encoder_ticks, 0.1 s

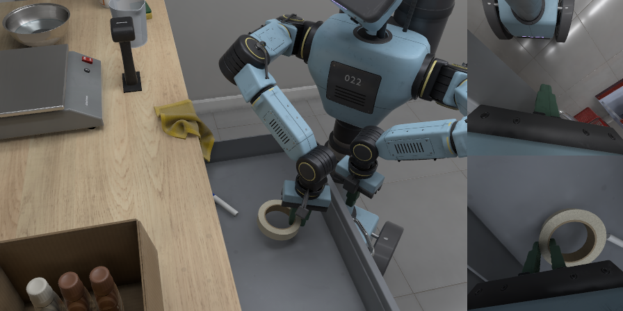R joints 108 -1 -122 86 -70 66 49, 432 25 54, 4 -9 -100, 47 -88 10, 18. L joints 118 28 -128 132 -86 56 -96, 300 118 58, 0 -1 -100, 18 98 -1, 0. Torso joints 156. Camera 1127 262 981, -61 -38 -70, -54 84 1
3281,2035,661,3024,1248,2794,2609,18,3390,2367,587,3548,1072,2680,951,0,156

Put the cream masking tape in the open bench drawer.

3261,2028,645,3020,1230,2773,2619,0,3363,2372,595,3545,1045,2690,962,0,157
